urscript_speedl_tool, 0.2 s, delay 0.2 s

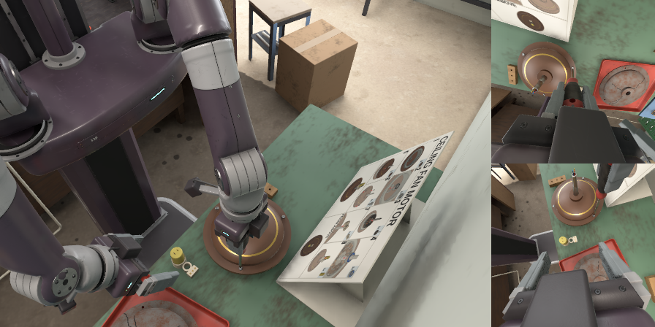R -174 660 272, 39 82 42, 73 0 -68, 94. L -8 660 314, 0 100 0, -55 0 -84, 33. Base. Camera 865, 0 80 60, 100 0 0

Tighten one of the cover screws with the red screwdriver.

speedl(in_tool([0.000, 0.000, 0.000, 0.00, 0.00, 0.00]), a=5) # right
rq_move(0) # right
speedl(in_tool([-0.005, -0.010, 0.000, -0.01, 0.04, -1.50]), a=5) # left
rq_move(192) # left
set_base([0.000, 0.000, 0.00])
